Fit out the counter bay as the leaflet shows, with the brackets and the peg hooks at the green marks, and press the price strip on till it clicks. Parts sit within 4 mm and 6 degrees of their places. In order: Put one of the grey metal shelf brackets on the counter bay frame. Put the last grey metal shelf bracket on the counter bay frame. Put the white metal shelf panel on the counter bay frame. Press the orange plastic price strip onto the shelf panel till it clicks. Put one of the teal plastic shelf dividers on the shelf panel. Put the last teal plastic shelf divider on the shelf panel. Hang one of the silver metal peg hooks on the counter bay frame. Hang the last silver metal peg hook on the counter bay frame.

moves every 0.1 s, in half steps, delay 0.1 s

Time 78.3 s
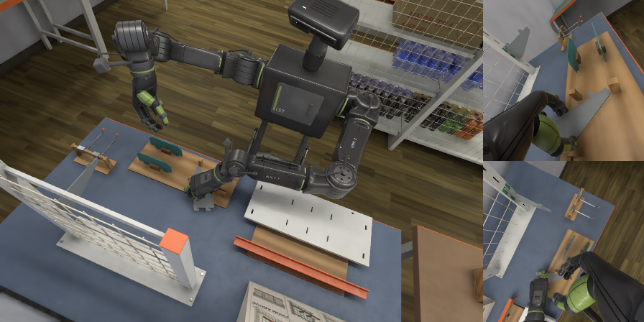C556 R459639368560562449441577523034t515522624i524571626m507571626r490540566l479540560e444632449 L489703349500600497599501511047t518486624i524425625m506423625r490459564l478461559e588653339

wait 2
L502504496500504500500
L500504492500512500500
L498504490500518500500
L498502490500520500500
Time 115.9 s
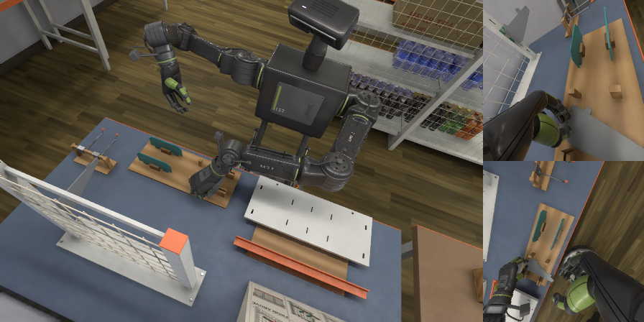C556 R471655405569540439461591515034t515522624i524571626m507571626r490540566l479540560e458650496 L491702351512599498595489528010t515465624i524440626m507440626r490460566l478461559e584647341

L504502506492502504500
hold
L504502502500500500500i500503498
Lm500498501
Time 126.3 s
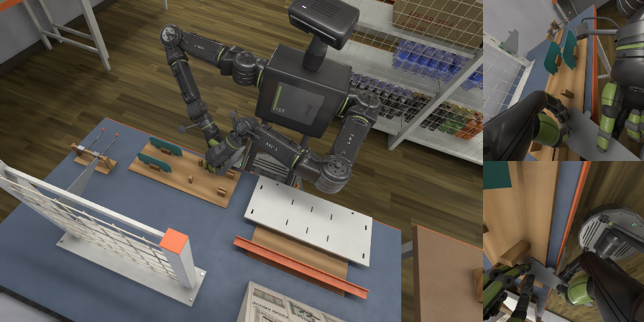C556 R511707390572500431500600500000t515539624i522552626m509552625r490541558l479541553e452647486 L501700375509599492596493529011t515466624i524441625m506440626r490460566l478461559e584648341

Rr499501499l500501498 L500432490m500500499
L518426484e516452492
L544432477e542444481
Rr500501499 L564440471
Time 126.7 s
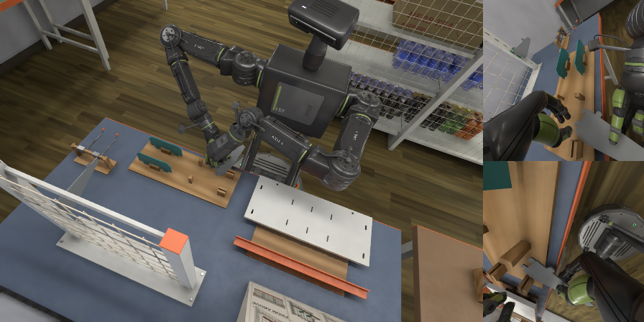C556 R511707390572500431500600500000t515539624i522552626m509552625r490542557l478542551e452647486 L505686371509599492596494529011t515466624i524441625m506440625r490460566l478461559e589639339

L576450469
L582464467502502504500
L585478465502502508500
L585490465500502510500
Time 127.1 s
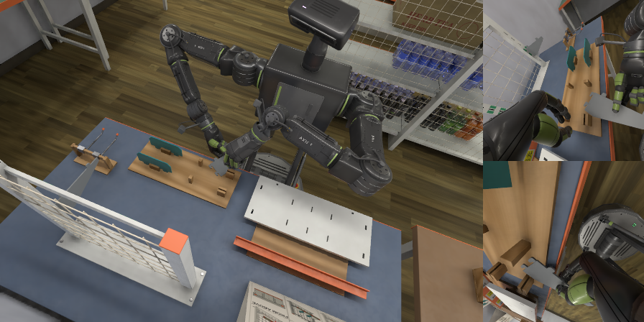C556 R511707390572500431500600500000t515539624i522552626m509552625r490542556l478542551e452647486 L522677364505600493596497528011t515466624i524441625m506440625r490460566l478461559e608637332

R502498500 L585496465500504512500
L586498467502504512500e618520494
L589500465502504512500e624518506
L590502467502504512500
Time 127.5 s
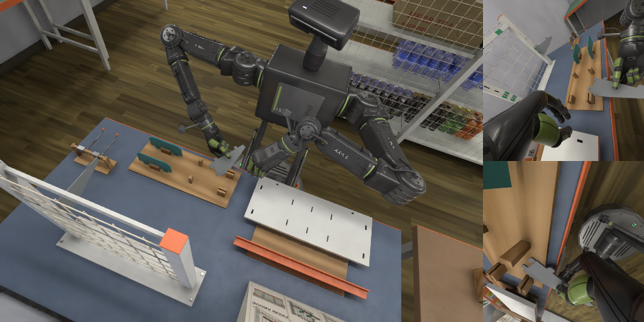C556 R511707390572500431500600500000t515539624i522552626m509552625r490542556l478542551e452647487 L540677356496600493597506525011t515466624i524441625m506440625r490460566l478461559e634641331

L594502471500504512500
Ri499489495m496487493r500501500 L592502471500504512500
L590502467502504512500
L589502465502504512500
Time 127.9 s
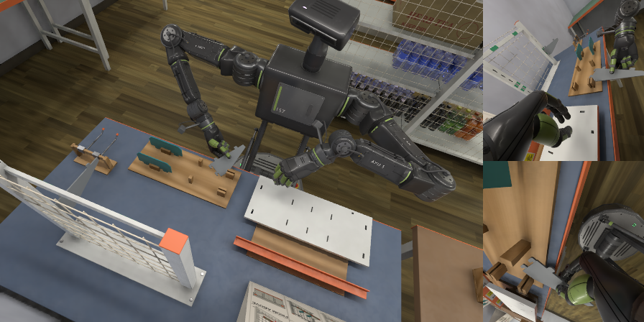C556 R511707390572500431500600500000t515539624i524551625m509551625r490543556l478542551e452647487 L560678350486599493596515522011t515466624i524441625m506440625r490460566l478461559e664647340

L589502463502504514500
Ri497491496 L585502465500504512500
L579500465500504510500
L562500471502504508500
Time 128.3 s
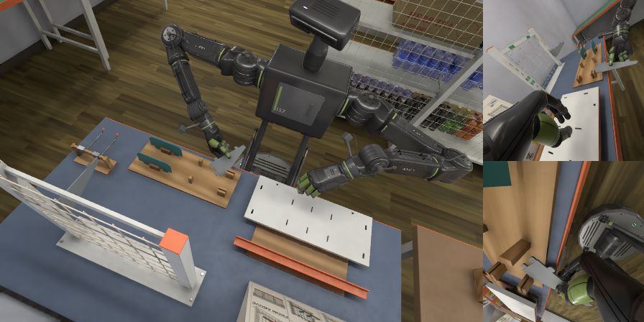C556 R511707390572500431500600500000t516539624i525552625m509552625r490543556l478542551e452647487 L578678342476597494595524519011t515466624i524441625m506440625r490460566l478461559e686648360

L544498479500502506500
L524498488500500504500
hold
hold
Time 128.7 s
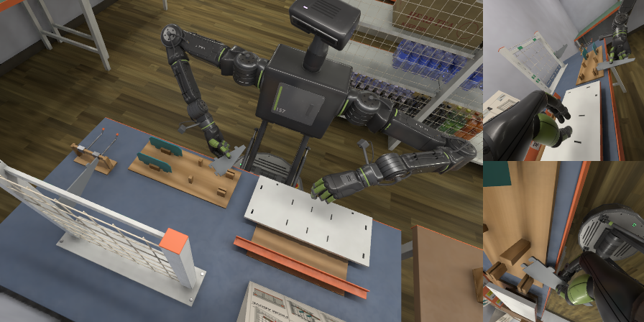C556 R511707390572500431500600500000t516539624i525552625m509552625r490543556l478542551e452647487 L584678340473596495594528519011t515466624i524441625m506440625r490460566l478461559e691647367

hold
hold
L500500498
L498502498
hold
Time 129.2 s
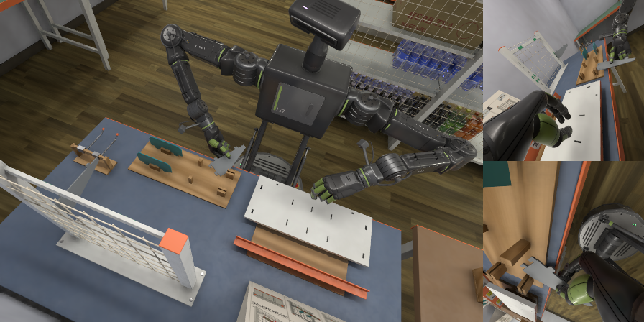C556 R511707390572500431500600500000t516539624i525552625m509552625r490543556l478542551e452647487 L584678339473596495594528519011t515466624i524441625m506440625r490460566l478461559e691647367

hold
hold
R500494500t504523490i497490496m496486493e500492498 L500494498e500490500
R500482500e500482498 L500484498e500478500
R500468498e500468498 L500468498e500466500
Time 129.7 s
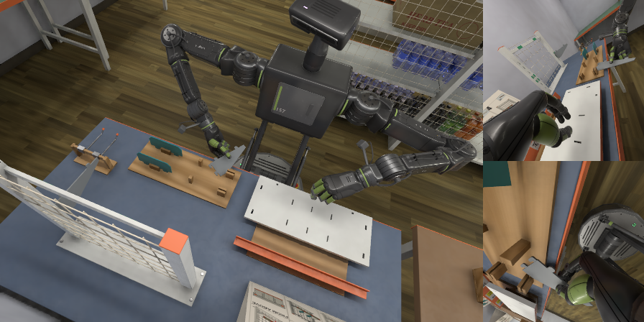C556 R511706390572500431500600500000t516539624i525552625m508551626r490543556l478542551e452647487 L584678339473596495594528519011t515466624i524441625m506440625r490460566l478461559e691647366

R500456498e500458500 L500456500e500458500
R500446498m497488493e502452504 L500448500e500452498
R500442500e504452506 L500444500e498452498
R500446500e502454504 L500448500e500454498
